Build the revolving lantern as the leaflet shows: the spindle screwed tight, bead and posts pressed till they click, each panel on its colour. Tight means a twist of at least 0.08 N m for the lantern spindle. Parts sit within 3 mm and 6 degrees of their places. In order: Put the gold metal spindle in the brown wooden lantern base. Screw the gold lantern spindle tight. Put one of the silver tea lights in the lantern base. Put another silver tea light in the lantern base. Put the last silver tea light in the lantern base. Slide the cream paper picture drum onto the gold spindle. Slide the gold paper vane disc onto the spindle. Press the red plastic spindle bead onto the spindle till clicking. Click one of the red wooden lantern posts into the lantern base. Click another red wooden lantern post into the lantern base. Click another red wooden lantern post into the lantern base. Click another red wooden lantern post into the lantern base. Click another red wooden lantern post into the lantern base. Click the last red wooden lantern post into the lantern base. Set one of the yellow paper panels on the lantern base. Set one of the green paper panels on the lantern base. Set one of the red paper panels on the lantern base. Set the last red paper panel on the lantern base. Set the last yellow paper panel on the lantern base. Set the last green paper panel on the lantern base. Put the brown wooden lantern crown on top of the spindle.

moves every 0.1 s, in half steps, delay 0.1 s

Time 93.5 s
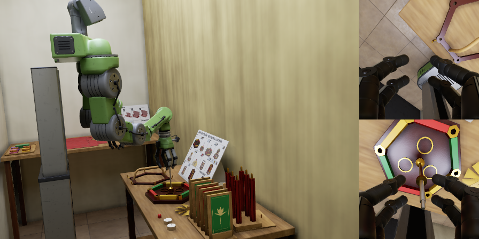C508 R480619688500600499579500439038t519473646i518527647m482527647r482473647e448563618 L404609776499600499589500454030t518523647i518477647m482477647r482523647e401560701

R511500491500406500500
R510498492500428500500
R506498495500460500500
hold
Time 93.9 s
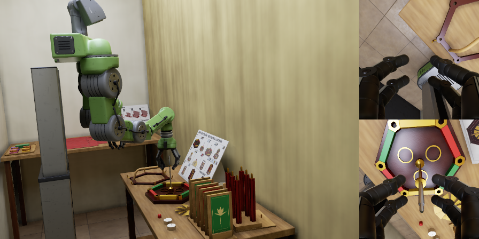C508 R482619687500600499599500488038t519473646i518527647m482527647r482473647e449561618 L404609776499600499589500454030t518523647i518477647m482477647r482523647e401560701

R498500499500498500500
R498498499
hold
hold
hold
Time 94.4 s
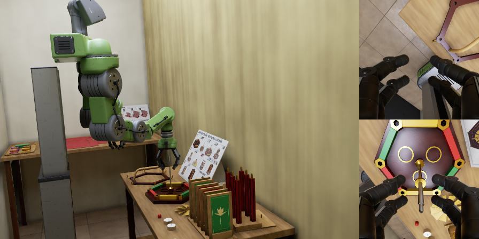C508 R482619687500600499599500489038t519473646i518527647m482527647r482473647e449561618 L404609776499600499589500454030t518523647i518477647m482477647r482523647e401560701

R501496496t500505500i500495500m500495500r500505500
hold
R501496496t500505500i500495500m500495500r500505500
Rt500505500i500495500m500495500r500505500
Rt500505500i500495500m500495500r500505500
